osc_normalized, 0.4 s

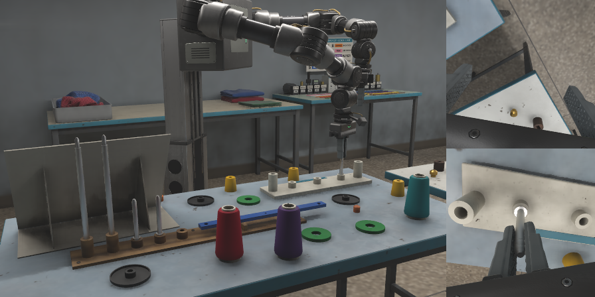R 527 -26 111, 0 0 -100, -41 -91 0, 11. L 571 263 274, 0 0 -100, 0 100 0, 110. Camera 649 -1589 485, -34 91 -22, 94 35 -2

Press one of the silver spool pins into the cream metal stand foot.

[-0.007, 0.003, -0.038, 0.000, 0.000, 0.000, 1.00, 0.000, -0.001, 0.000, 0.000, 0.000, 0.000, -1.00]
